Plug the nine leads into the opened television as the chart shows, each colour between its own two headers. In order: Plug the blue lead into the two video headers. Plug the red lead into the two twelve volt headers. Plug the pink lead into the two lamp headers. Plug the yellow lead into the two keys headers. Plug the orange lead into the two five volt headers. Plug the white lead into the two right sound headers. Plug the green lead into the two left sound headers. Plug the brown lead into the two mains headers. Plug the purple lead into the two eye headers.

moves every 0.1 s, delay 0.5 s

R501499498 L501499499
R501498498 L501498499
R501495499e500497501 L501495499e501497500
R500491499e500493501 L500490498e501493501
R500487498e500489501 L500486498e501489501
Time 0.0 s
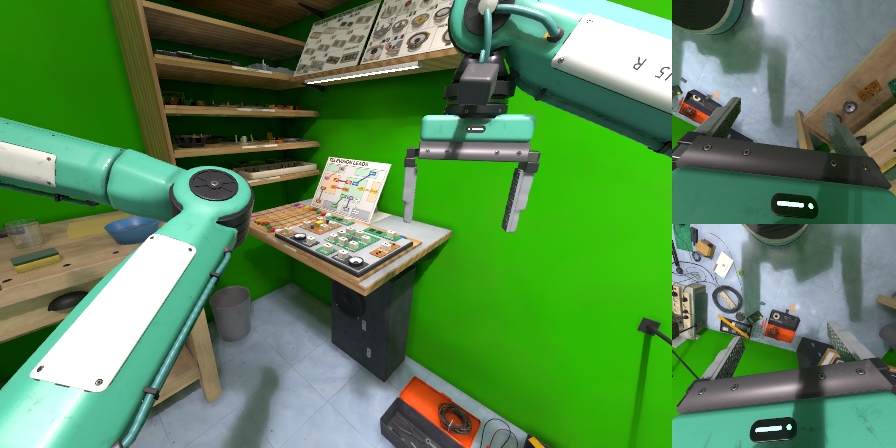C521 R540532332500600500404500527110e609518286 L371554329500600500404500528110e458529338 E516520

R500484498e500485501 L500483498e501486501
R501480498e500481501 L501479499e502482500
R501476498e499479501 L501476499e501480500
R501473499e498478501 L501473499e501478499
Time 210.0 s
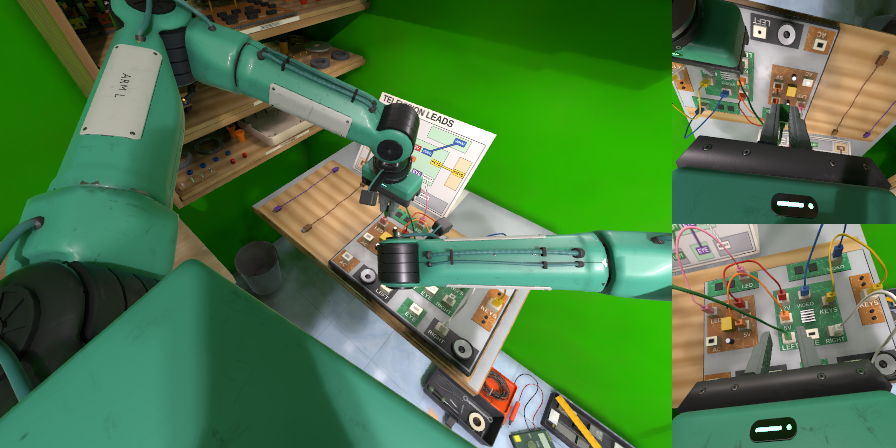C550 R552634336545574549573500432033e610564284 L530614354512599512426500568013e437531362 E532550

R553494484 L505532471512500488500
R545494487499500500500 L504533470512501488500
R532495490499500500500 L504534473512501489500e527538506
R520497493 L504533478510500490500
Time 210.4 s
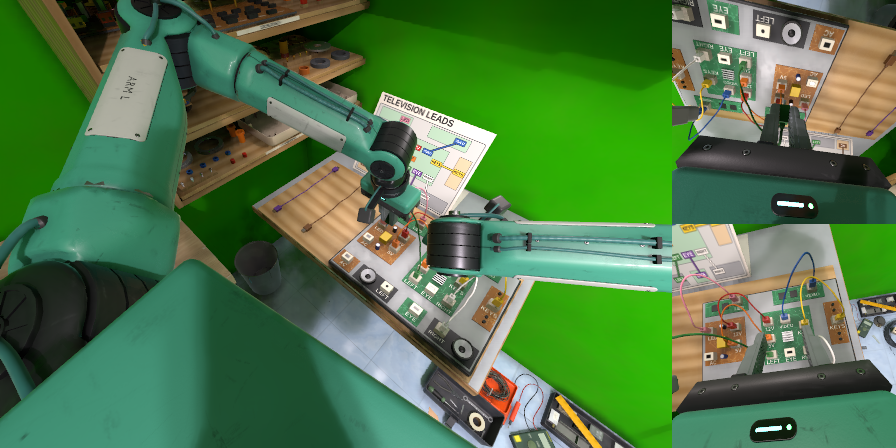C550 R570619331545575548574500432047e625550273 L531619350518596520426500568013e437533362 E532550

L503531485507500492500
R501499499500500500505 L501529492505500495500
L500529498504500497500e509526499
R499499499500500500497 L500527499503500498500
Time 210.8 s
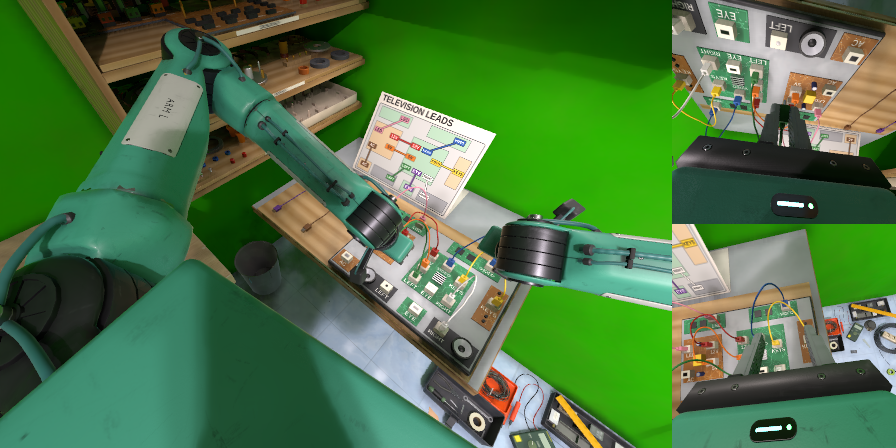C550 R591616325544576547573500432053e640547254 L533633338533587536427500568013e444544366 E532550

L500520499502500498500e498521499
L499514499e494520498
L499508500e492516498
L499504500e493510499
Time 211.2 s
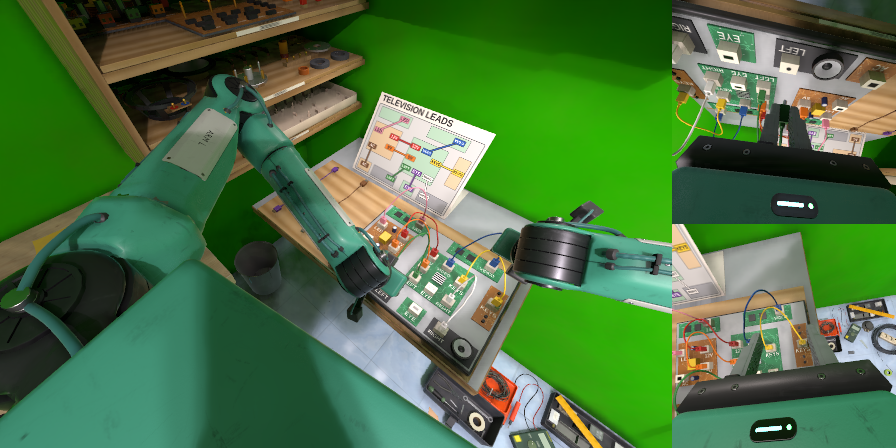C550 R594616324544577547573500432058e643546248 L534645333541580544426500568013e452561367 E532550

hold
hold
hold
hold
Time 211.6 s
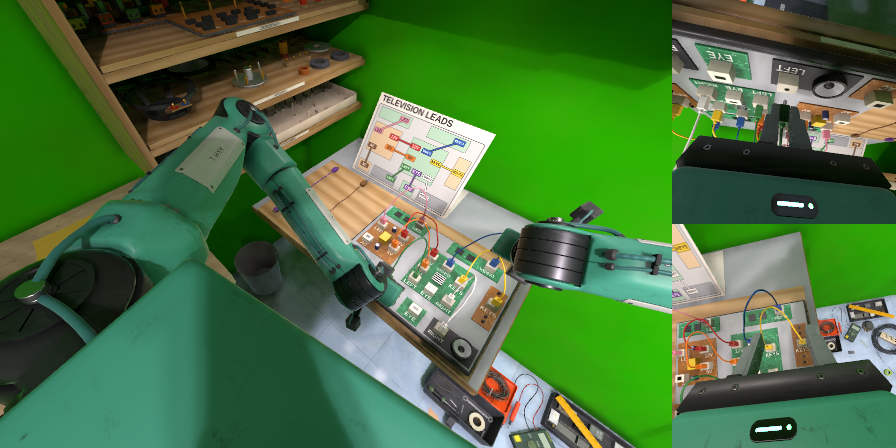C550 R594617324544577547573500432055e643546248 L534656333543577547426500568013e453570366 E532550

hold
R499499500 L499500500
hold
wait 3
L498500497
